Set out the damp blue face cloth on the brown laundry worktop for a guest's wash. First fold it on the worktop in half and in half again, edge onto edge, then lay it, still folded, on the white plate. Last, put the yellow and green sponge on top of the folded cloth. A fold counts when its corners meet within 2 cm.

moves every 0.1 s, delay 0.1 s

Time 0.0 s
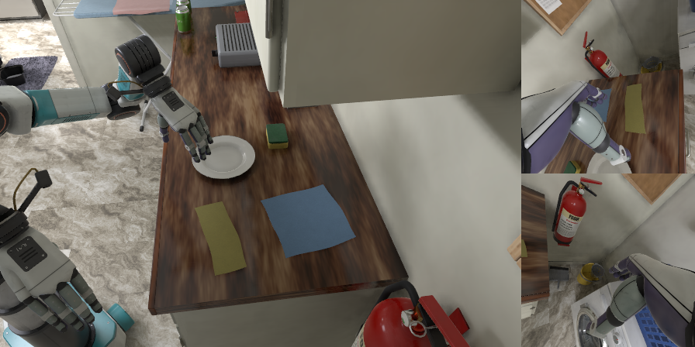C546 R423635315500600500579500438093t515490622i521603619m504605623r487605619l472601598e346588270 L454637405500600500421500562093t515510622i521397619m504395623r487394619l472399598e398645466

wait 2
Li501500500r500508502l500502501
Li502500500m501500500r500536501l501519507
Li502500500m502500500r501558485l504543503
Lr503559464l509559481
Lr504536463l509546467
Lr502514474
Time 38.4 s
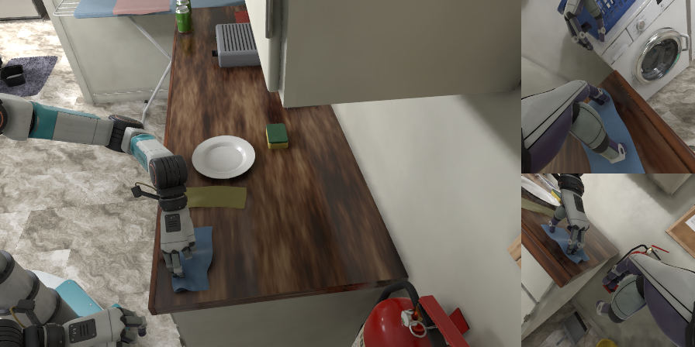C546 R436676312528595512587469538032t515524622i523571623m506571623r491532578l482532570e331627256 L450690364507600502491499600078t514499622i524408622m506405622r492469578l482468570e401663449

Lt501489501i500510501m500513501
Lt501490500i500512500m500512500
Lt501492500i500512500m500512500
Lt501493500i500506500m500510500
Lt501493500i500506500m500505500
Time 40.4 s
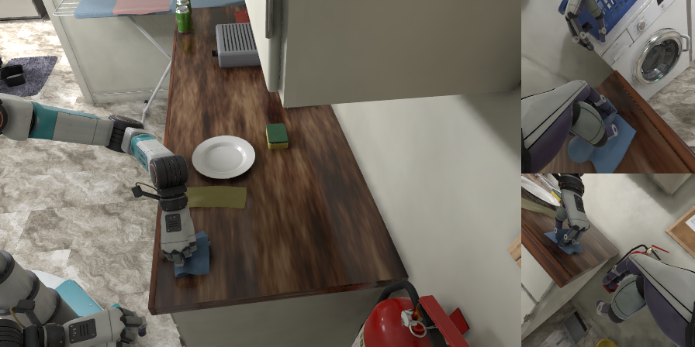C546 R436676312528595512587469538032t515524622i523571623m506571623r491532578l482532570e331627256 L450690363507600501491499600012t515468621i523442622m506441622r492471568l483469560e401663449

Lm500501501r500499503l500499505
Lr500499503l500500505
Ll500500504
Lt500501501i501500500r500500502
Ll500499502
hold
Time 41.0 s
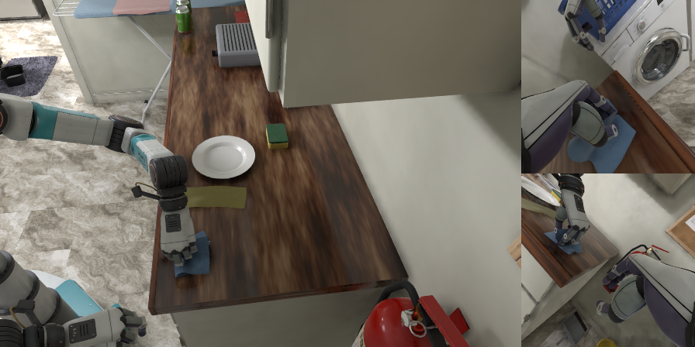C546 R436676312528595512587469538032t515524622i523571623m506571623r491532578l482532570e331627256 L450690363507600501491499600011t515468621i524442622m506443622r492469575l482469567e401663449

Lm500501500l500499502
hold
Lt500501501r500500501
Li499500500
hold
Li500501500
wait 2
L500494501501499499500i500499500m500499500
L499490501501499498500t500505501i500494501m500493501l501500501
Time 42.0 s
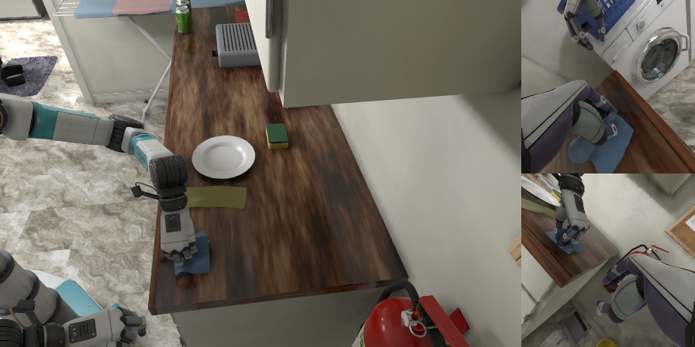C546 R436676312529595512587469538032t515524622i523571623m506571623r491532578l482532570e331627256 L450690364507600502491499600009t515467621i524443622m506444622r492469577l482468569e401663449

L499492501501499493500t500507500i500488501m500487501r499499501l500500502
L497496501502498488500t500507500i500487501m500487501
L497498501503498484500i500490500m500492500
L497499501503498483500i500495500
L497500501503497483500
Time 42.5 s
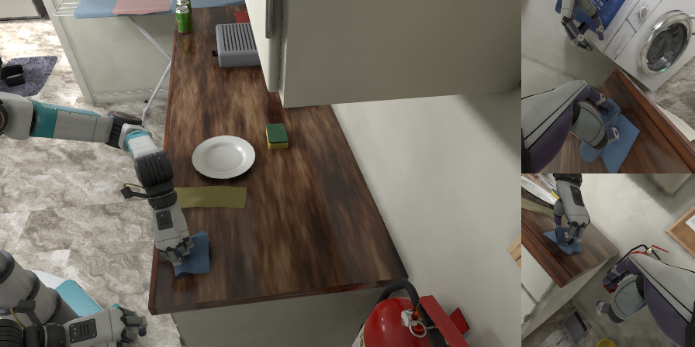C546 R436676312528595512587469538032t515524622i523571623m506571623r491532578l482532570e331627256 L450687364527596507487497599032t515476622i524428624m506429623r491468578l481468570e398662453

L497500500502497483500i500501499
L496500500502498483500
L497500501503497483500
L497500501503497483500
L497501501503498483500
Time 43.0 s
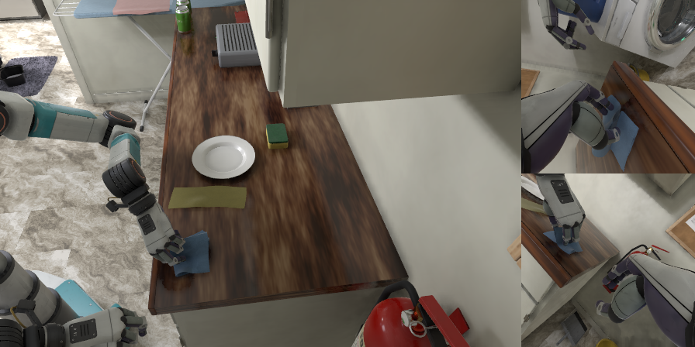C546 R436676312528595512587469538032t515524622i523571623m506571623r491532578l482532570e331627256 L450686365553584513481497598033t515476622i524429623m506429623r491468578l481468570e392665455

L498501501503498484500
L498500501503497485500
L498500501502498488500
L499500501501499492500
L499501500501499496500
